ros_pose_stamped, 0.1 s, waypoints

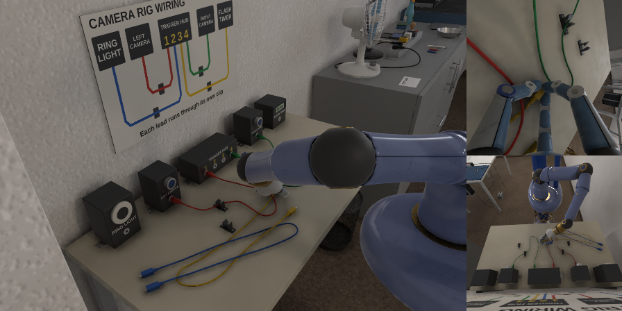R 506 -8 801, 14 -70 -71, -78 -51 36, 7, tips 0 -13 146, 6 3 144, -11 9 146. Base. Camera 72 730 1456, 53 -66 -54, -80 -60 -5
pose: {position: {x: 0.5063, y: -0.0078, z: 0.8008}, orientation: {x: 0.841, y: -0.382, z: 0.222, w: 0.312}}
gripper: {position: 0.0066}
thumb: {thumb_x: 0.0000, thumb_y: -0.0134, thumb_z: 0.1456}
index: {index_x: 0.0056, index_y: 0.0027, index_z: 0.1437}
middle: {middle_x: -0.0113, middle_y: 0.0087, middle_z: 0.1459}
base: {forward: 0.0000, left: 0.0000, turn_left: 0.000}

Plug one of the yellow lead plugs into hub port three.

pose: {position: {x: 0.5064, y: -0.0157, z: 0.7986}, orientation: {x: 0.837, y: -0.388, z: 0.220, w: 0.315}}
gripper: {position: 0.0000}
thumb: {thumb_x: 0.0000, thumb_y: -0.0083, thumb_z: 0.1436}
index: {index_x: 0.0036, index_y: 0.0017, index_z: 0.1427}
middle: {middle_x: -0.0046, middle_y: 0.0021, middle_z: 0.1423}
base: {forward: 0.0001, left: 0.0001, turn_left: 0.000}
